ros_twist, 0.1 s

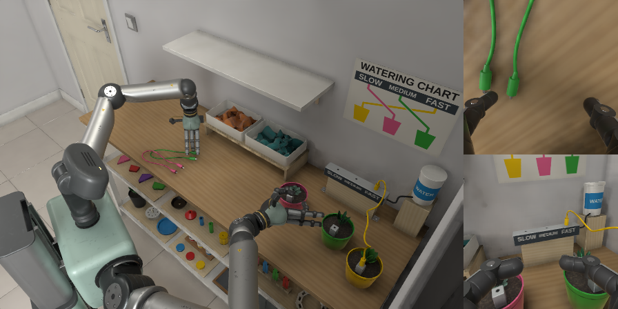R 658 -222 210, 100 4 -3, 4 -100 0, 37, tips 0 -28 129, 23 103 129, 0 27 130, -23 103 129. L 583 405 51, 0 0 -100, 52 85 0, 100, tips 0 60 145, 23 -98 133, 0 -58 147, -23 -98 133. Base. Camera 86 -764 1107, 38 63 -68, 85 -53 -3

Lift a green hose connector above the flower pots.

right_twist: {linear: {x: 0.000, y: 0.000, z: 0.000}, angular: {x: 0.00, y: 0.00, z: 0.00}}
right_gripper: {position: 0.036}
right_thumb: {thumb_x: 0.000, thumb_y: 0.000, thumb_z: 0.000}
right_index: {index_x: 0.000, index_y: 0.000, index_z: 0.000}
right_middle: {middle_x: 0.000, middle_y: 0.000, middle_z: 0.000}
right_ring: {ring_x: 0.000, ring_y: 0.000, ring_z: 0.000}
left_twist: {linear: {x: -0.004, y: 0.001, z: -0.070}, angular: {x: 0.00, y: 0.00, z: 0.00}}
left_gripper: {position: 0.100}
left_thumb: {thumb_x: 0.000, thumb_y: 0.000, thumb_z: 0.000}
left_index: {index_x: 0.000, index_y: 0.000, index_z: 0.000}
left_middle: {middle_x: 0.000, middle_y: 0.000, middle_z: 0.000}
left_ring: {ring_x: 0.000, ring_y: 0.000, ring_z: 0.000}
cmd_vel: {linear: {x: 0.000, y: 0.000}, angular: {z: 0.00}}
